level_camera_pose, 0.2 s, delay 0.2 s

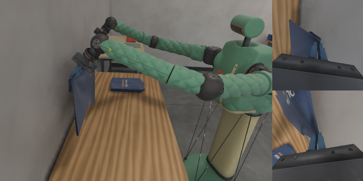R -305 381 1438, -64 76 -3, -76 -64 -4, 5. L -277 379 823, -64 77 -3, -77 -64 -4, 6. Base. Camera 910, 3 47 88, 100 -6 0
R424595609436576497424436496005 L431595456436577497423436496006 B500500500

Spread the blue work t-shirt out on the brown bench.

R426597610436576497424436497000 L432597456435576497424435497006
